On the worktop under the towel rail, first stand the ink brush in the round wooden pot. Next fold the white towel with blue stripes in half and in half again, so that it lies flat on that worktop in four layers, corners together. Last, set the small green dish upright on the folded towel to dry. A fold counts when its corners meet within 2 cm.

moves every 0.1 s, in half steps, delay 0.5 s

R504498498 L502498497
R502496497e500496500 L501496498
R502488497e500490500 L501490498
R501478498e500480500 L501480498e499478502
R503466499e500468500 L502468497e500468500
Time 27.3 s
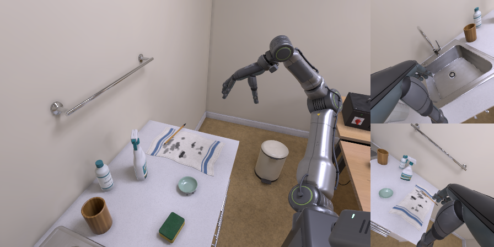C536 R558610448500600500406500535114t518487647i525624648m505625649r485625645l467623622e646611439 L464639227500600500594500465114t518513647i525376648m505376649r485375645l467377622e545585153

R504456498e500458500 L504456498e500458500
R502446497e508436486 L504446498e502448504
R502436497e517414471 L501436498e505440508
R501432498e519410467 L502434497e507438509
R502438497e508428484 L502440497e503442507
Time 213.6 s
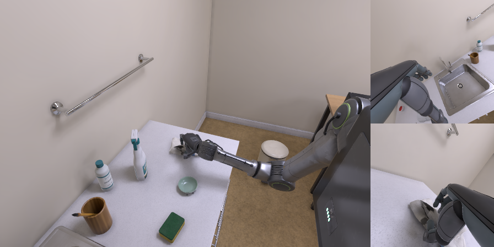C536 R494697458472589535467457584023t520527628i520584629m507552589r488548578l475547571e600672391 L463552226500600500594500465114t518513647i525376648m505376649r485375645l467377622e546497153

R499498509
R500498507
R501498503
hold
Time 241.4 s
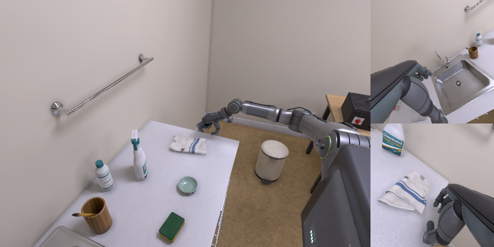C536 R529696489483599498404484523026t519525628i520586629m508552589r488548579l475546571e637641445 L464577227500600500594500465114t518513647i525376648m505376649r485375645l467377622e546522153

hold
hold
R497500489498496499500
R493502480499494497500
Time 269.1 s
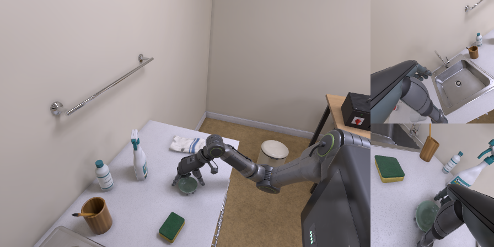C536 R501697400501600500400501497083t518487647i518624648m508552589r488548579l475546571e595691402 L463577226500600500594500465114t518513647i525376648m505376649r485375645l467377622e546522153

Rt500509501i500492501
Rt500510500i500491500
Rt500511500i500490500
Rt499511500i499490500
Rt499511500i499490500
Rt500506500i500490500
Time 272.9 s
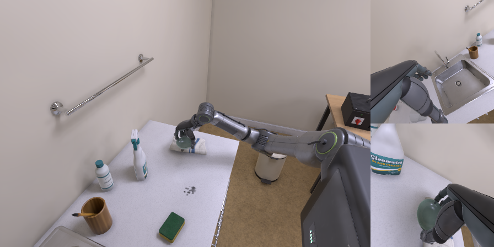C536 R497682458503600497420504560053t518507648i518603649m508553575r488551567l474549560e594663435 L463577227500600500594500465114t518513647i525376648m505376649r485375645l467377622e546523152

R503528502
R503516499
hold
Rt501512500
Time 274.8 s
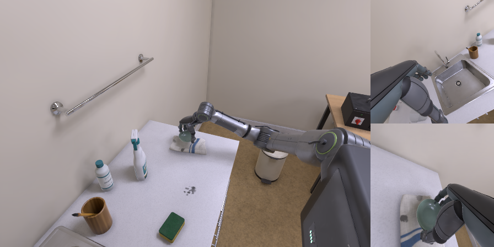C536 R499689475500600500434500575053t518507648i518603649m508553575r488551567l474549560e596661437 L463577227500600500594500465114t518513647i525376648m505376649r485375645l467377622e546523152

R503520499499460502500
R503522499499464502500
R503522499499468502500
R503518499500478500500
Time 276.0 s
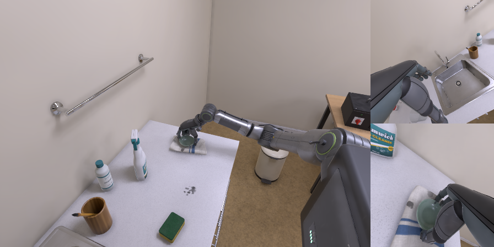C536 R499698476501600500409501542053t519507648i518603649m508553575r488551567l474549560e602660438 L463577227500600500594500465114t518513647i525376648m505376649r485375645l467377622e546523152

Rt500499500i500501500
hold
Rt500499500i500501500
hold
Rt500497500i500503500
Rt500494500i500507500m500499504r500499502l500498502
Rt500490500i500511500m500499507r500496504l500499504
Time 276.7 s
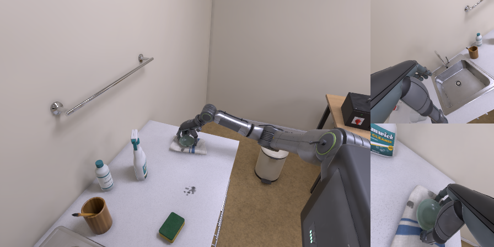C536 R499698476501600500409501542055t518506648i518604649m508553575r488551567l474549560e602661438 L463577227500600500594500465114t518513647i525376648m505376649r485375645l467377622e546523152

Rt500491500i500509500m500500507r500498507l501497505
Rt500496500m500500507r500499504l501499506
Rm500500506r500500503
Rm500499505r500500502l500500504
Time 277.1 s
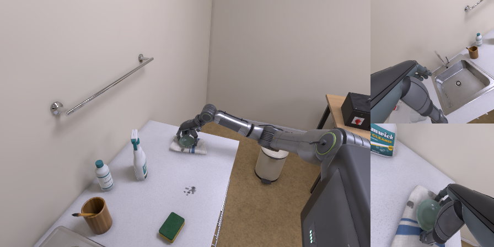C536 R499698476501600500409501542059t518503648i518607649m508553575r488551567l474549560e602661438 L463577227500600500594500465114t518513647i525376648m505376649r485375645l467377622e546523152

Rr500500502
Rm500500502r500500502
Rr500500502l501500502
Rr500500502l501500501
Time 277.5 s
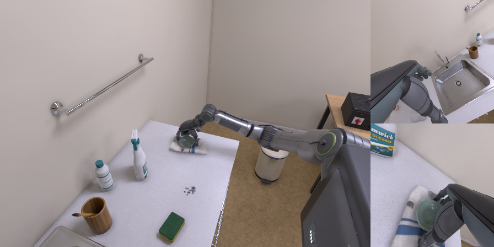C536 R499698476501600500409501542073t518494648i518617649m508552584r488548573l474547567e602661438 L464577227500600500594500465114t518513647i525376648m505376649r485375645l467377622e546523152

Rr500500502
Rt500499500r500500502
R504490498t500496500i500503500
R504478498t500495500i500504500
R501460498
R503442499
R507428500
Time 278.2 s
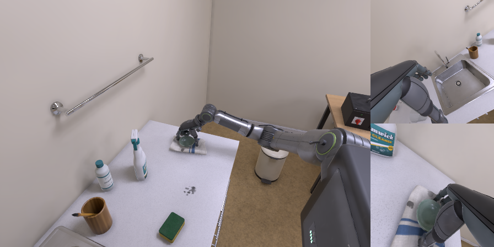C536 R499698476501600500409501542072t518495648i518617649m508552588r488548578l475546571e602661438 L463577227500600500594500465114t518513647i525376648m505376649r485375645l467377622e546523152

R516420500
R532414505
R548410510
R568416515499500502500
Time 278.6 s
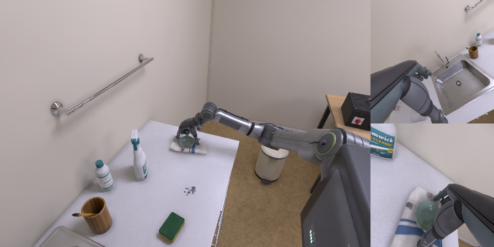C536 R500694476501600500409501542079t518490648i518622649m508552588r488548579l475546571e602659439 L464577227500600500594500465114t518513647i525376648m505376649r485375645l467377622e546523152

R582426519496500502500
R596440522493500503500
R604452525492498502500
R606460526492500502500
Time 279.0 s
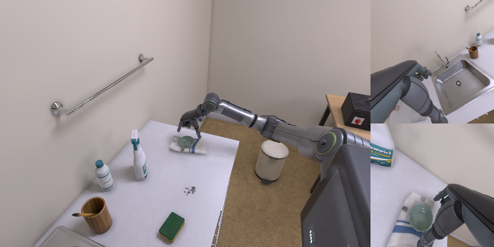C536 R503680476500600500409500542079t518490648i518621649m508552588r488548579l475546571e604651444 L463577227500600500594500465114t518513647i525376648m505376649r485375645l467377622e546523152

R600466524493500503500
R579472519493500503500
R556480512
R529486506
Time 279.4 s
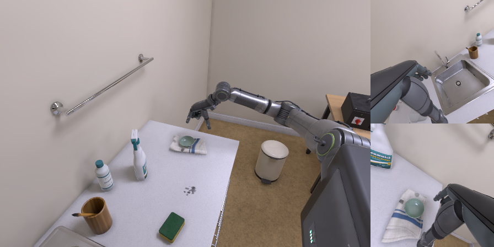C536 R517668480499600498409500542079t518490648i518621649m508552588r488548579l475546571e620635451 L464577227500600500593500465114t518513647i525376648m505376649r485375645l467377622e545523152

R513494501
hold
hold
hold
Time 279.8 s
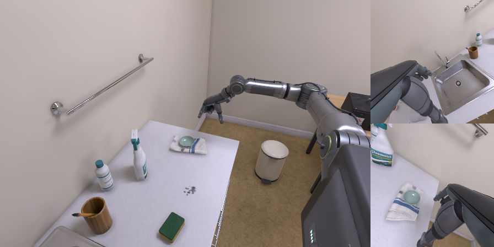C536 R533663484497600495409500542079t518490648i518621649m508552588r488548579l475546571e639612453 L464577227500600500594500465114t518513647i525376648m505376649r485375645l467377622e545522152

hold
R502496497
R502496497
R503496495
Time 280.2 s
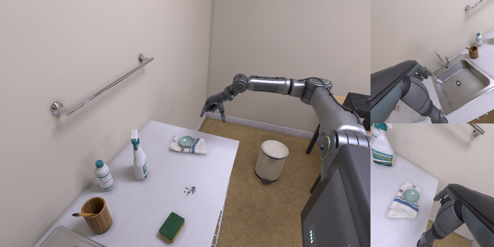C536 R535662485497600494409500541079t518490648i518621649m508552588r488548579l475546571e642605453 L463577227500600500594500465114t518513647i525376648m505376649r485375645l467377622e546522153

hold
hold
hold
hold
hold
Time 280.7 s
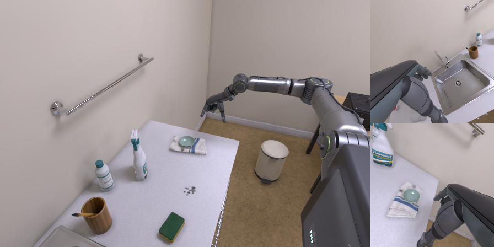C536 R535662485497600494409500542079t518490648i518621649m508552588r488548579l475546571e642605453 L464577227500600500594500465114t518513647i525376648m505376649r485375645l467377622e546522153

hold
hold
hold
hold
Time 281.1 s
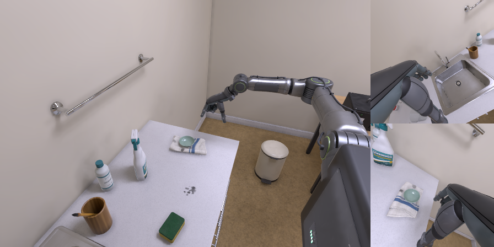C536 R535662485498600494409500542079t518490648i518621649m508552588r488548579l475546571e642604453 L464577227500600500594500465114t518513647i525376648m505376649r485375645l467377622e546522153

hold
hold
hold
hold
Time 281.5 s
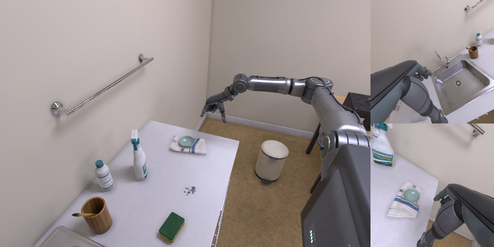C536 R535662485498600494409500541079t518490648i518621649m508552588r488548579l475546571e642604453 L464577227500600500594500465114t518513647i525376648m505376649r485375645l467377622e546522153

hold
hold
hold
hold
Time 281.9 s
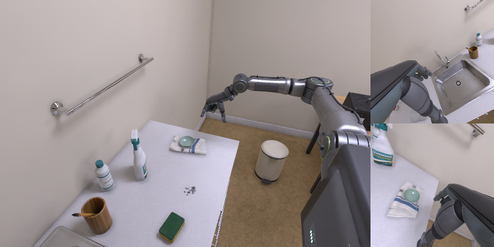C536 R535662485498600494409500542079t518490648i518621649m508552588r488548579l475546571e642604453 L464577227500600500594500465114t518513647i525376648m505376649r485375645l467377622e546522153

done
